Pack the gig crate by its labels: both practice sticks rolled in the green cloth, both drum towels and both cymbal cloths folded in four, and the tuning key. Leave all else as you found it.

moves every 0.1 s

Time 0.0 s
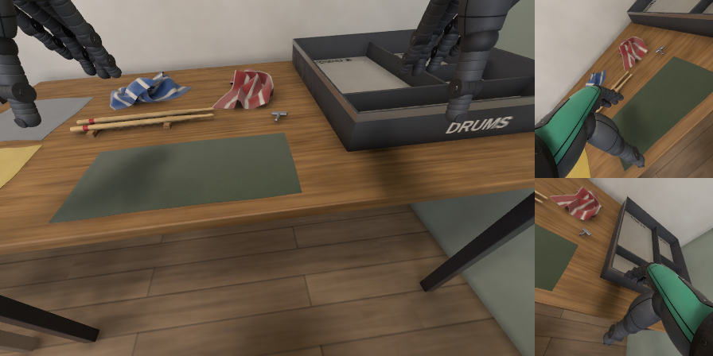C545 R543526308500600500511500599096t515488623i521606624m504606625r487607622l472604602e604529260 L446522307500600500489500401096t515512623i521394624m504394625r487393622l472396602e385532265 E506523

hold
R500498499 L500498499
R500494499e501492497 L500494499e500495499
R500488498501500500500e502485493 L500489498501500500500e501490497
R500483498e502478490 L500483498e501485495
R500480497e501475488 L500480497e501481493
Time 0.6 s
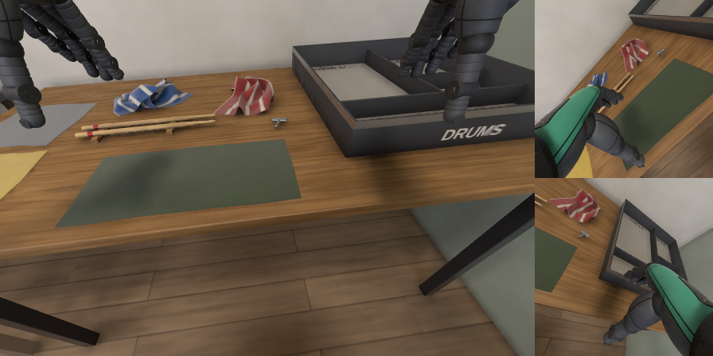C544 R543526310500600501511499599096t515488623i521606624m504606625r487607622l472604602e604528260 L446522308500600501489501401096t515512623i521394624m504394625r487393622l472396602e385533266 E506523

R500477498e501471487 L500477498e500477491
R500474499e500468487 L500474499e501474491
R500471500e499466488 L500471500e502472493
R500470500e499466489 L500470500e503472495
R500475500e499471490 L500475500e502476494
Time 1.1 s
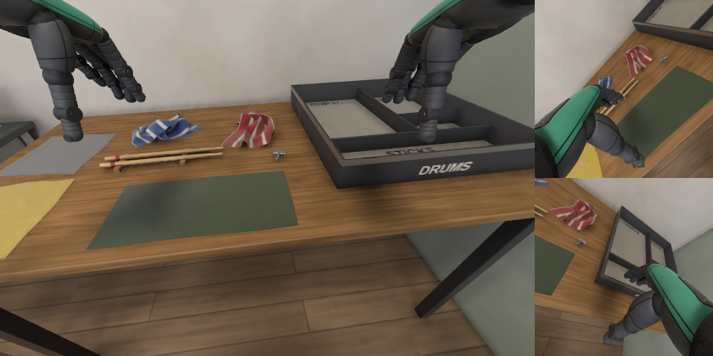C539 R544530318500600501511499599096t515488623i521606624m504606625r487607622l472604602e605529262 L447526317500600501489501401096t515512623i521394624m504394625r487393622l472396602e388537272 E506523

R500478500e500474490 L500479500e501478492
R500477500501500500500e499472490 L500476500501500500500e500476492
R500477499e499473491 L500477499e501476493
R500480499e499476492 L500479499e501479494
R500480500e498477492 L500480500e501479494
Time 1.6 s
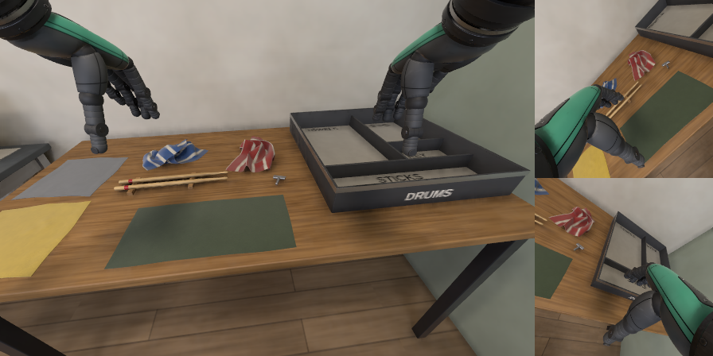C535 R545533325500600501511499599096t515488623i521606624m504606625r487607622l472604602e605531265 L448529323500600501489501401096t515512623i521394624m504394625r487393622l472396602e389540276 E506523

R500480501e499475492 L500480501e501478493
R500478500e498474492 L500478500e501477494
R500478500e498474493 L500478500e501477494
R500479500e498475493 L500479500e501478494
R500478500e498475493 L500478500e502477495
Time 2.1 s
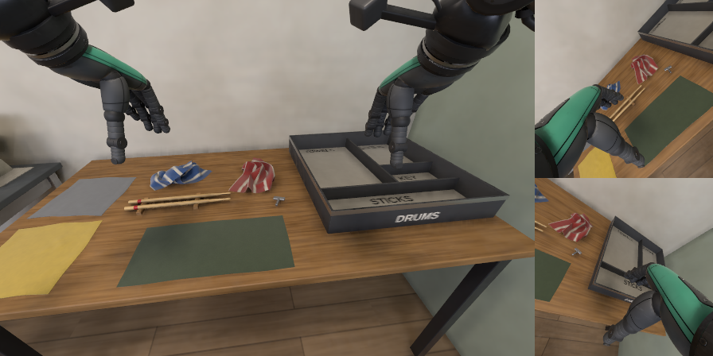C532 R546537331500600501511499599096t515488623i521606624m504606625r487607622l472604602e605532267 L449533330500600501489501401096t515512623i521394624m504394625r487393622l472396602e390543279 E506523

R500478500e498475493 L500478500e502477495
R500477500500500500500e498474494 L500477500e502476495
R500478500e498474494 L500478500e502477496
R500478500e498475495 L500478500e502478497
R500482500e499479495 L500482500e502481497
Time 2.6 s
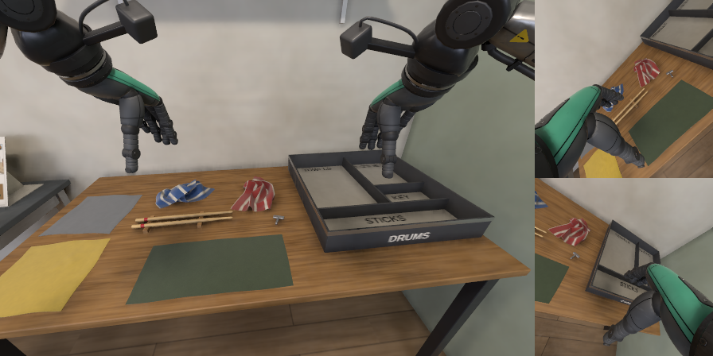C529 R546539337500600501511499599096t515488623i521606624m504606625r487607622l472604602e605533270 L449535336500600501489501401096t515512623i521394624m504394625r487393622l472396602e392545282 E506523

R500481501e498479496 L500481501e502481497
R500480501e498478496 L500480501499500500500e503480497
R500477500e498475496 L500477500e503477497
R500477499e499474495 L500477500e502477497
R500479500e499475495 L500479500e501479497
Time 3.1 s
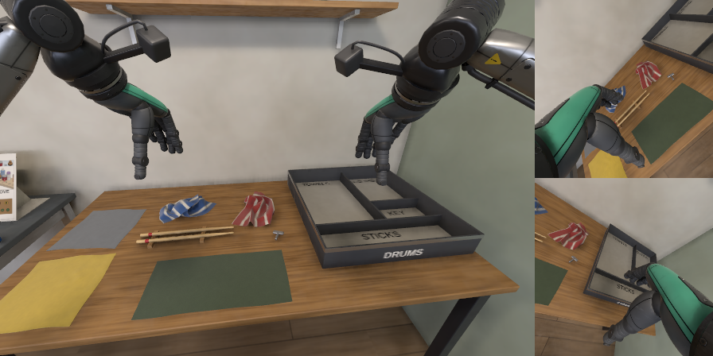C527 R547541341500600501511499599096t515488623i521606624m504606625r487607622l472604602e604534272 L450537340500600500489500401096t515512623i521394624m504394625r487393622l472396602e394547285 E506523

R500481500499500500500e499478497 L500481500e502481498
R501481501e498479497 L501481501e502481498
R500479501e499477497 L501479501e503480498
R500479501e500475496 L500479500e502480498
R500483500e501478496 L500482500e501482497
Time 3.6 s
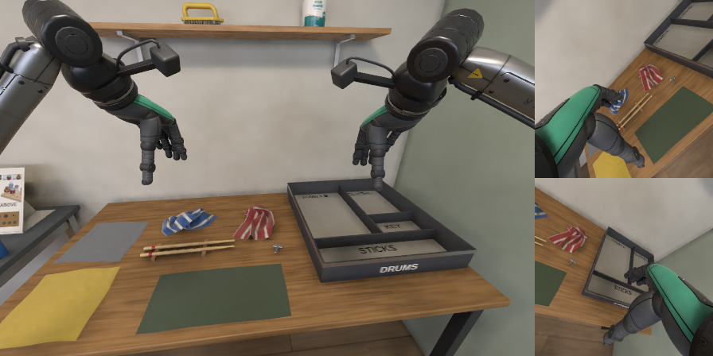C525 R547543345500600500511500599096t515488623i521606624m504606625r487607622l472604602e604534273 L450539344500600500489500401096t515512623i521394624m504394625r487393622l472396602e395549287 E506523

R500487500e501483496 L500487500e500486497
R500491500e501488497 L500491500e501491499
Le502498500
L500499501
hold
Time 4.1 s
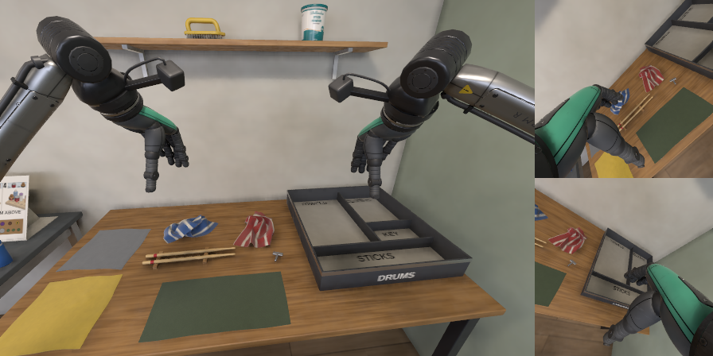C524 R547546346500600500511500599096t515488623i521606624m504606625r487607622l472604602e605534273 L450542345500600500489500401096t515512623i521394624m504394625r487393622l472396602e396552288 E506523

hold
hold
hold
E495504
E475519
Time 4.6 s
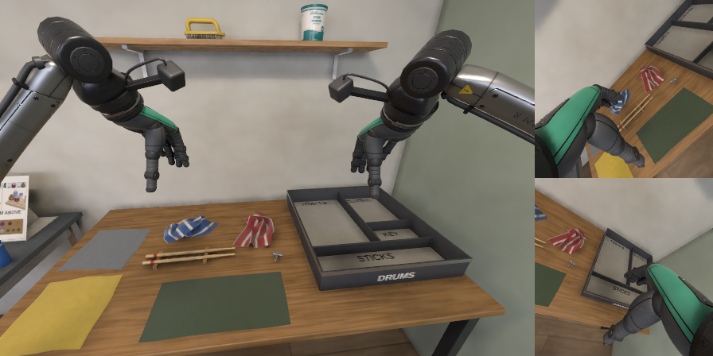C524 R547546346500600500511500599096t515488623i521606624m504606625r487607622l472604602e604534274 L450542345500600500489500401096t515512623i521394624m504394625r487393622l472396602e396552288 E506523

E449539
E430554
E432553
E453536
hold
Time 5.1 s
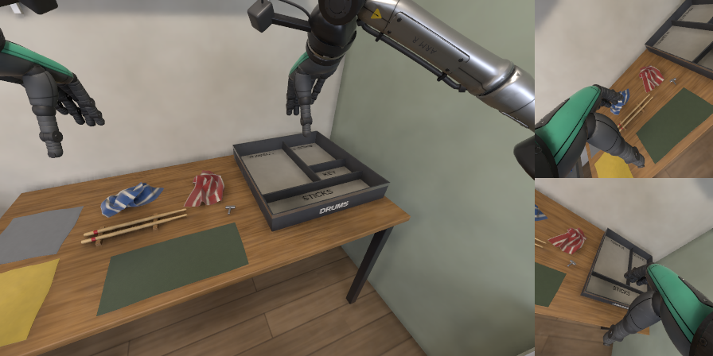C537 R512541356500600500483500599096t515488623i521606624m504606625r487607622l472604602e587529302 L420537329500600500516500401096t515512623i521394624m504394625r487393622l472396602e383547259 E490536

hold
hold
hold
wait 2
E504501
E522504
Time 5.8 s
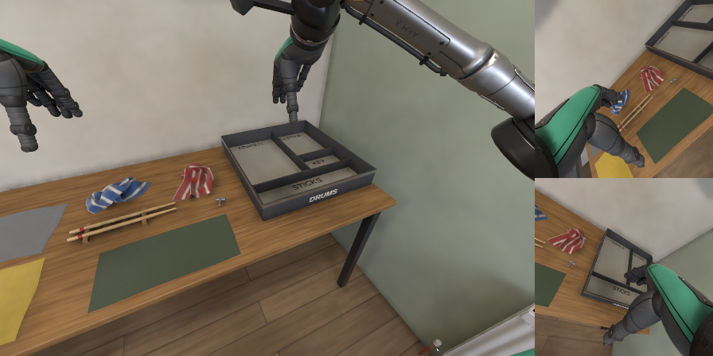C538 R509540357500600500481500598096t515488623i521606624m504606625r487607622l472604602e585529304 L417536327500600500519500402096t515512623i521394624m504394625r487393622l472396602e382546256 E489537

E552509
E588514
E619519
E639522
E643522
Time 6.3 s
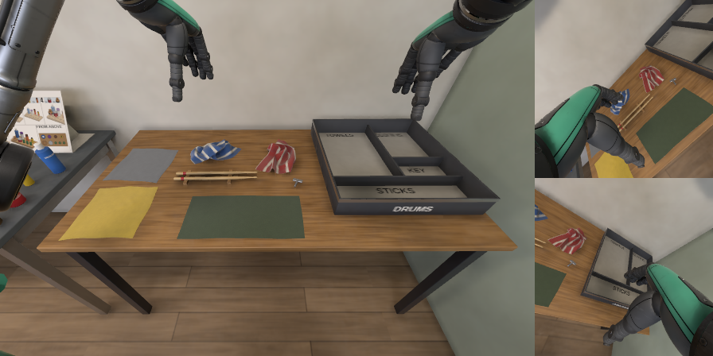C542 R561538342500600500523500597096t515488623i521606624m504606625r487607622l472604602e609527263 L465535352500600500477500403096t515512623i521394624m504394625r487393622l472396602e404545302 E513541

E631521
E604516
E567511
hold
hold
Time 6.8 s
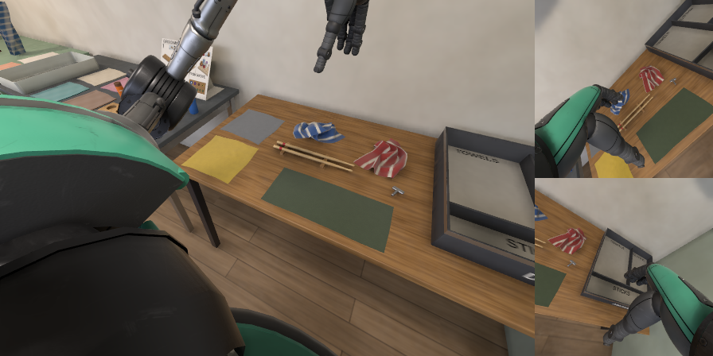C546 R609537298500600500567500574096t515488623i521606624m504606625r487607622l472604602e612525205 L530533354500600500433500426096t515512623i521394624m504394625r487393622l472396602e452543339 E542546

hold
hold
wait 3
B503503503
B509507508
B517513514
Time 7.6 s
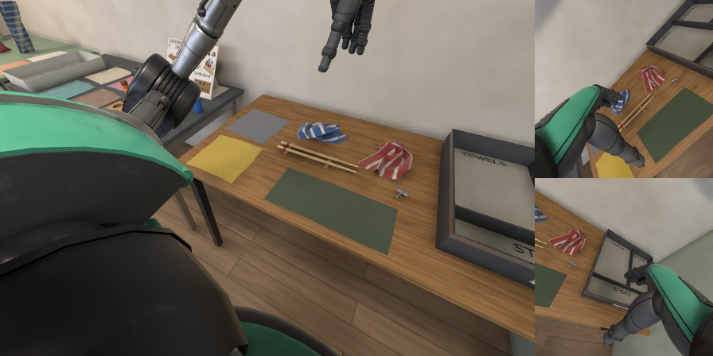C546 R610536296500600500568500573096t515488623i521606624m504606625r487607622l472604602e612526205 L532532353500600501431501427096t515512623i521394624m504394625r487393622l472396602e454543342 E543546

B524519520
B530525525
B534529529
B537531531
B539532533
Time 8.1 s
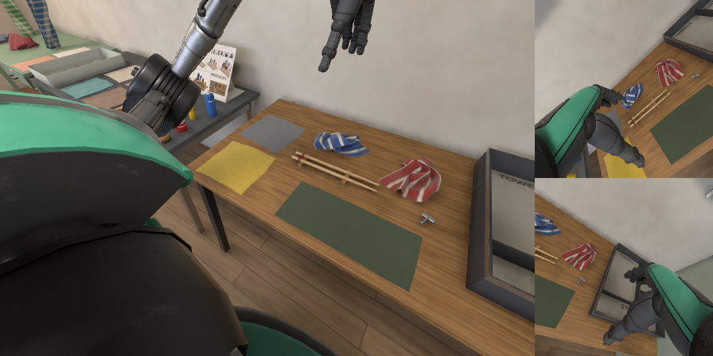C547 R610537296500600500568500573096t515488623i521606624m504606625r487607622l472604602e612525203 L532533353500600500431500427096t515512623i521394624m504394625r487393622l472396602e454543340 E543546

B539532533
B537531532
B534528528
B529524525
B524519520
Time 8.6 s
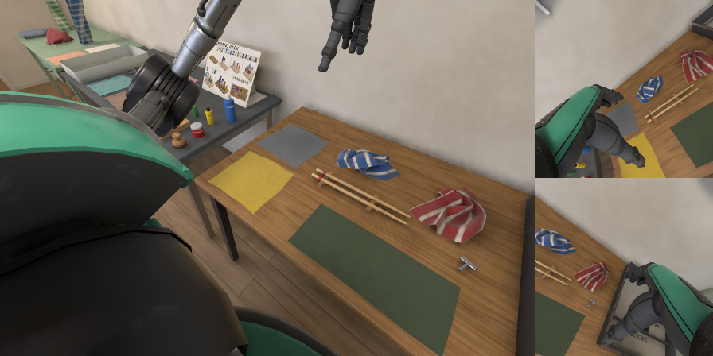C547 R610537296500600499568500573096t515488623i521606624m504606625r487607622l472604602e612525202 L532533353500600500431500427096t515512623i521394624m504394625r487393622l472396602e454543339 E543546

B517514514
B509508507
hold
hold
hold
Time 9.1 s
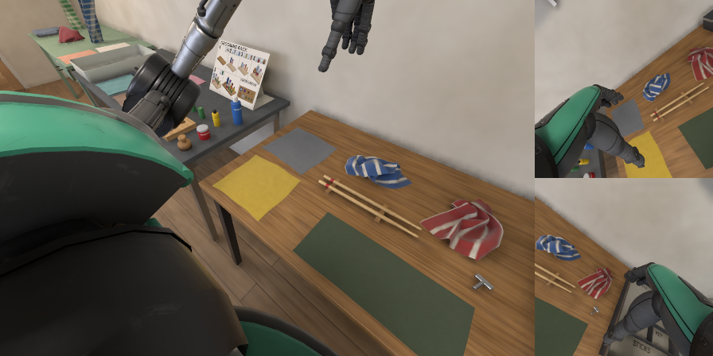C547 R610537296500600500568500573096t515488623i521606624m504606625r487607622l472604602e612525203 L532533353500600500431500427096t515512623i521394624m504394625r487393622l472396602e454543340 E543546

hold
hold
hold
hold
hold
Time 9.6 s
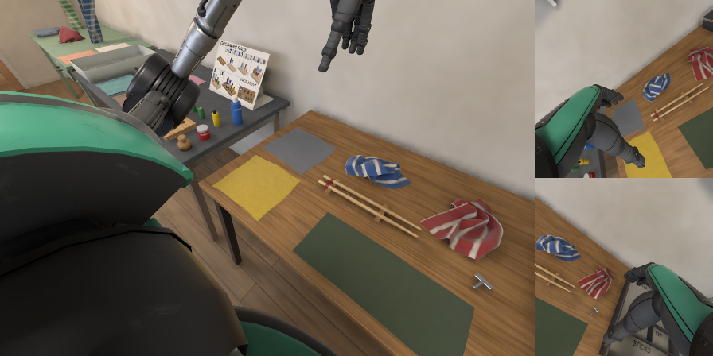C547 R610537296500600500568500573096t515488623i521606624m504606625r487607622l472604602e612525203 L532533353500600500431500427096t515512623i521394624m504394625r487393622l472396602e454543340 E543546

hold
R500502499 L500502499
R500509501e501508500 L500509501e504513501
R501518501e502517501 L500518502e508524501
R501527501e503525501 L501527501e508532502
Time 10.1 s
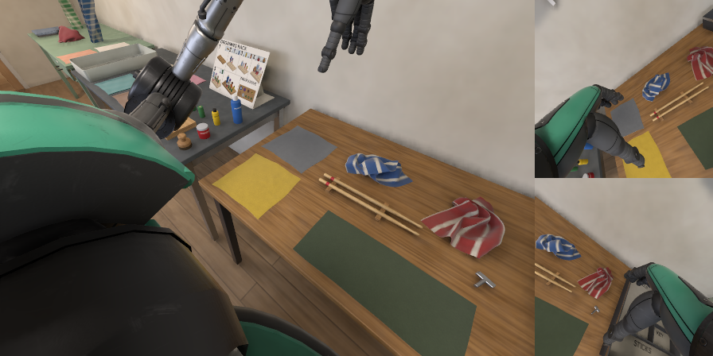C547 R610537296500600500568500573096t515488623i521606624m504606625r487607622l472604602e612525203 L532534353500600500431500427096t515512623i521394624m504394625r487393622l472396602e455545340 E543546

R501529501e503526500 L501529501e506532502
R500528500e503527501 L501528500e506532502
R500523499e503525502 L500523499e507528503
R500521499e503524503 L500521499e506526503
R499522500e503524503 L499522500e505525503
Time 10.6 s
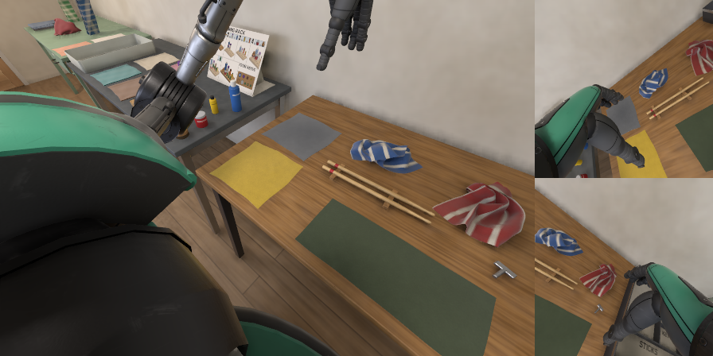C548 R608538293500600500569500573096t515488623i521606624m504606625r487607622l472604602e612526201 L530534351500600500431500427096t515512623i521394624m504394625r487393622l472396602e455547339 E543546

R499520500e503522503 L499520500e503523504
R500518500e504521503 L499518500e503520505
R500513499e503520504 L499513499e504516505
R499505499
hold
